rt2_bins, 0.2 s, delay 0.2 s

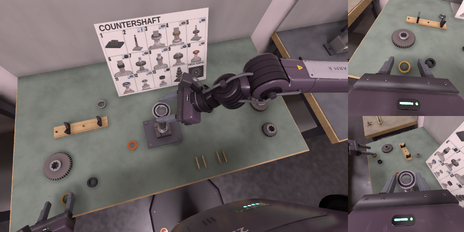R 418 63 1094, 24 73 -64, 95 -31 0, 54. L 251 462 912, 76 9 -64, 12 -99 0, 65. Base. Camera 222 103 1577, 33 -13 -94, -26 -96 5

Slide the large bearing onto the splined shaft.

0 127 128 119 128 128 128 153 128 128 128 128 128 128 103 128 128 128
